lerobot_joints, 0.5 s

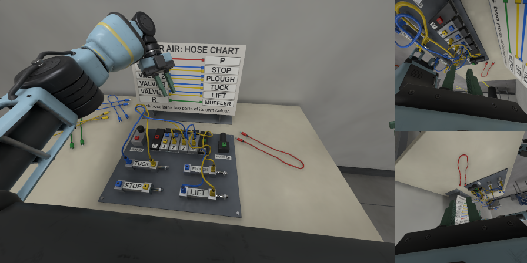R joints 103 84 -71 75 134 -88 -77, 464 -519 251, 26 70 -67, -94 34 0, 25. L joints 117 12 -83 27 117 -113 -111, 602 156 237, -42 -40 -81, 70 -71 -1, 25. Torso joints 436. Base. Head 5 50. Camera 175 7 522, 64 6 -76, 9 -100 0
{"right_j1.pos": 103.3, "right_j2.pos": 84.4, "right_j3.pos": -71.4, "right_j4.pos": 74.6, "right_j5.pos": 133.8, "right_j6.pos": -88.1, "right_j7.pos": -77.3, "right_grip.pos": 23, "left_j1.pos": 116.8, "left_j2.pos": 11.9, "left_j3.pos": -83.0, "left_j4.pos": 27.0, "left_j5.pos": 117.4, "left_j6.pos": -112.9, "left_j7.pos": -111.3, "left_grip.pos": 23, "t1.pos": 435.8, "forward.pos": 0.0, "left.pos": 0.0, "turn_left.pos": 0.0, "pan.pos": 5.4, "tilt.pos": 49.9}

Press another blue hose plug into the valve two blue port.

{"right_j1.pos": 103.3, "right_j2.pos": 84.4, "right_j3.pos": -71.3, "right_j4.pos": 74.7, "right_j5.pos": 133.8, "right_j6.pos": -88.0, "right_j7.pos": -77.2, "right_grip.pos": 23, "left_j1.pos": 116.8, "left_j2.pos": 11.8, "left_j3.pos": -83.1, "left_j4.pos": 26.8, "left_j5.pos": 117.3, "left_j6.pos": -113.0, "left_j7.pos": -111.5, "left_grip.pos": 23, "t1.pos": 435.8, "forward.pos": 10.2, "left.pos": 31.3, "turn_left.pos": 0.0, "pan.pos": 5.4, "tilt.pos": 49.8}
